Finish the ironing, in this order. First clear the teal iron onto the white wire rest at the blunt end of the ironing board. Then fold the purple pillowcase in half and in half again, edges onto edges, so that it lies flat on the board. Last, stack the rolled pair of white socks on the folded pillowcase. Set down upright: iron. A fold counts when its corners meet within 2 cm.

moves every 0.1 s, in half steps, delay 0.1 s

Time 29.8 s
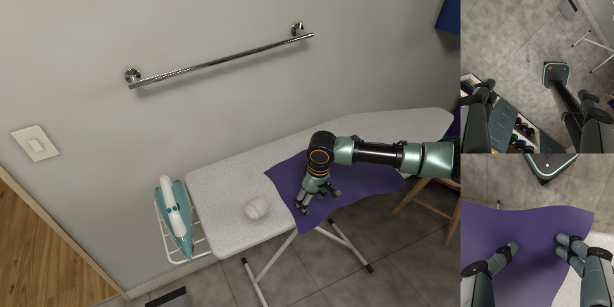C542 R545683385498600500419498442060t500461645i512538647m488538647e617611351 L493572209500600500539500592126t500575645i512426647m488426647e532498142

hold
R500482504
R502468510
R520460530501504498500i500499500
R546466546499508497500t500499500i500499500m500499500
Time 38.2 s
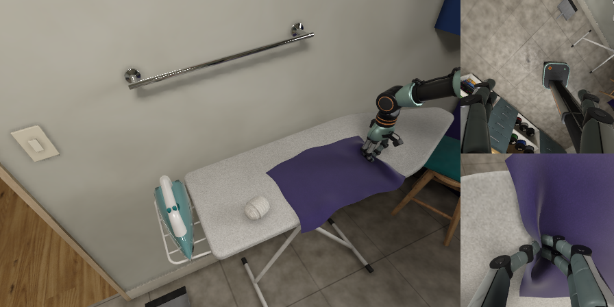C542 R609683432498600499407498463000t500497645i512513646m488511646e641576377 L493572209500600500539500592126t500575645i512426647m488426647e532498142

R502494496503500493500
R497488497506500485500i500491497
R491480496508500482500t500509495
R486474492508500482500
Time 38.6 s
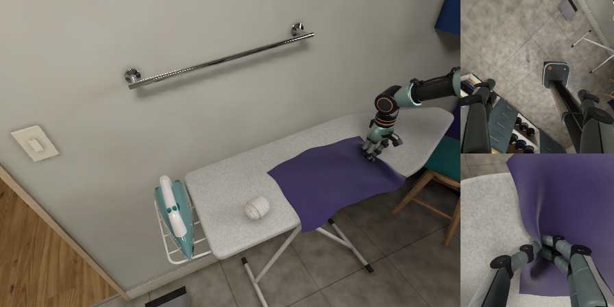C542 R609682432503600501407503463000t500497645i512513646m488511646e641576377 L493572209500600500539500592126t500575645i512426647m488426647e532498142

R479468489507500479500
R470464485508500477500
R460462483508500475500
R452462480510500476500
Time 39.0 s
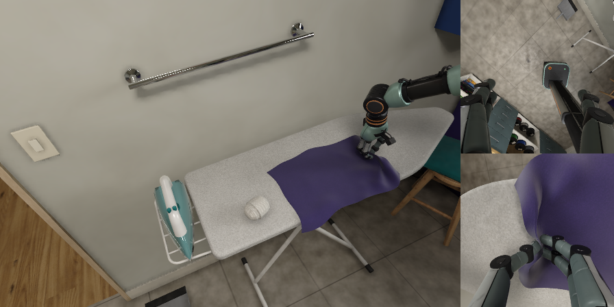C542 R605676430518598507409519464000t500497644i512512646m488511646e640574379 L493572209500600500539500592126t500575645i512426647m488426647e532498142

R441464475510500476500
R432464471510500476500
R426466469509500480500
R423470467506500485500
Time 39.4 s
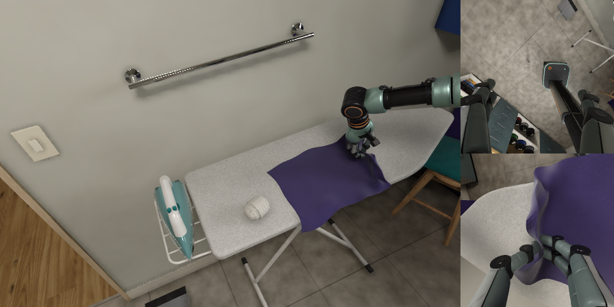C542 R594669425534593514414537465000t500497644i512512646m488511646e634584375 L493572209500600500539500592126t500575645i512426647m488426647e532498142

R419476465
R421482466502500496500
R419486465
R419492465
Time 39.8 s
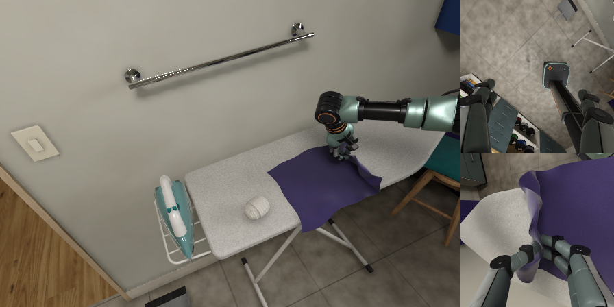C542 R577664419540590516416543467000t500497644i512512646m488511646e621597369 L493572209500600500539500592126t500575645i512426647m488426647e532498142

R422498469
R418502467
R422508469
R426512469
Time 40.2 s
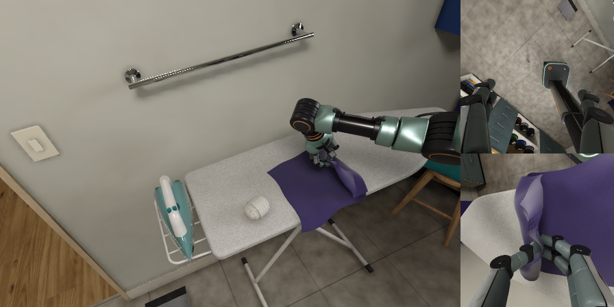C542 R560663412541590516416544467000t500497644i512512646m488511646e605606362 L493572209500600500539500592126t500575645i512426647m488426647e532498142

R430518470
R432522471
R437526473500500500500
R445530476
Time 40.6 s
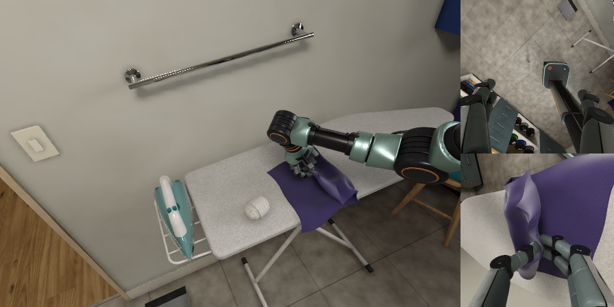C542 R545667406541590516417544467000t500497644i512512646m488511646e589609355 L493572209500600500539500592126t500575645i512426647m488426647e532499142

R452536480
R460540483
R472538488
R482532492
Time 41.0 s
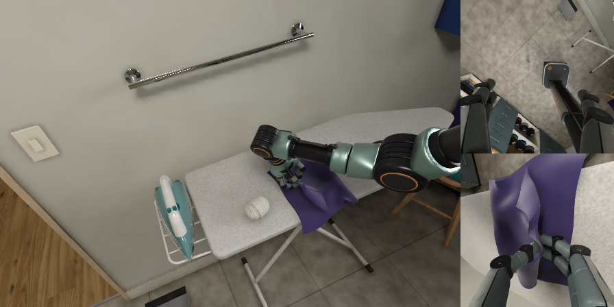C542 R534675402541590516417544467000t500497644i512512646m488511646e576607350 L493572209500600500539500592126t500575645i512426647m488426647e532499142

R493518495
hold
R504500500
hold
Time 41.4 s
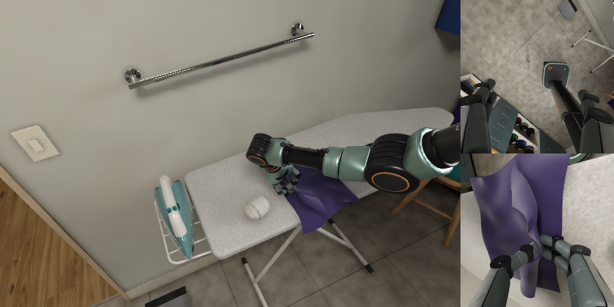C542 R531679400541590516417544467000t500497644i512512646m488511646e572606349 L493572209500600500539500592126t500575645i512426647m488426647e532499142

hold
hold
hold
hold
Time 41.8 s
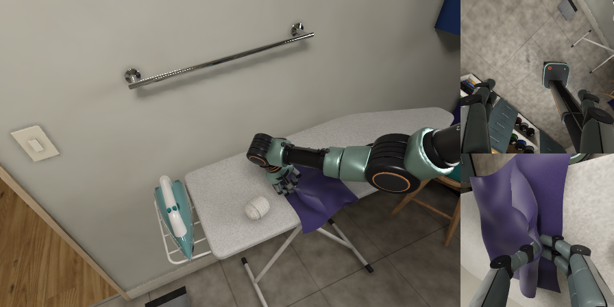C542 R531679400541590516417544467000t500497644i512512646m488511646e572606349 L493572209500600500539500592126t500575645i512426647m488426647e532499142

hold
hold
hold
hold
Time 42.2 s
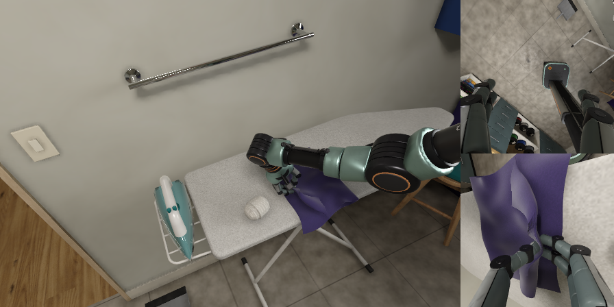C542 R531679400541590516417544467000t500497644i512512646m488511646e572606349 L493572209500600500539500592126t500575645i512426647m488426647e532499142

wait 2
R503498497
R507498494
R510498491
R510498491
hold
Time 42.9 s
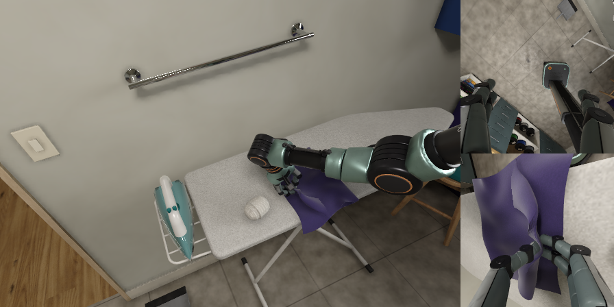C542 R532679399541590516417544467000t500497644i512512646m488511646e574607349 L493572209500600500539500592126t500575645i512426647m488426647e532499142

hold
hold
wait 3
R504500502
hold
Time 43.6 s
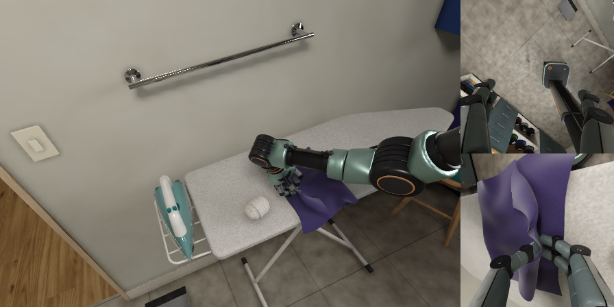C542 R533679399541590516417544467000t500497644i512512646m488511646e575607348 L493572209500600500539500592126t500575645i512426647m488426647e532499142

hold
hold
R501496498t500508496
Rt500498499i500499499m500500499
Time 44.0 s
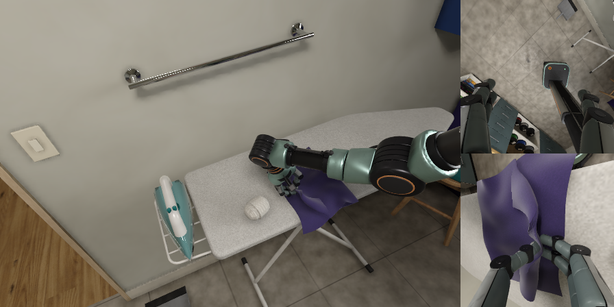C542 R533679399541590516417544467000t500497644i512512646m488511646e575607349 L493572209500600500539500592126t500575645i512426647m488426647e532499142

R501496498t500484501i500508500m500509500
Rt500477501i500513501m500514501
R500496500t500480501i500513501m500513501
R500494500
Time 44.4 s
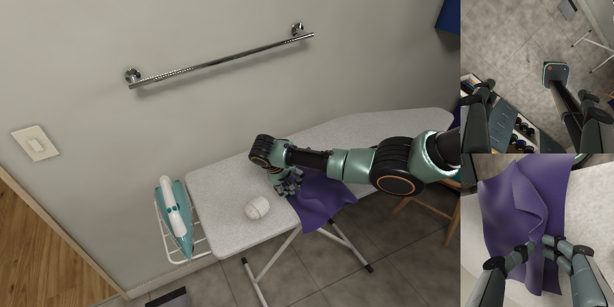C542 R533679399541590516417544467016t500485645i512518646m488518646e575607349 L493572209500600500539500592126t500575645i512426647m488426647e532499142

hold
R503496499
R503496499
R501494498
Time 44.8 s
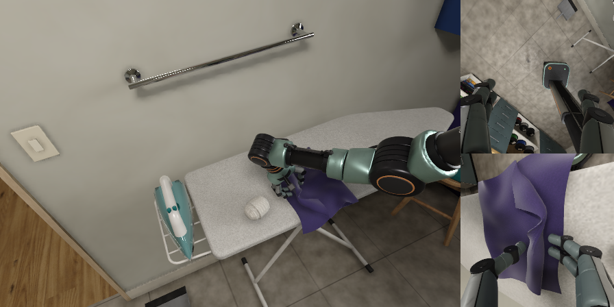C542 R532678399541590516417544467035t500474645i512525647m488525647e574607349 L493572209500600500539500592126t500575645i512426647m488426647e532499142

R498486499
R496478498
R494472498
R495468496
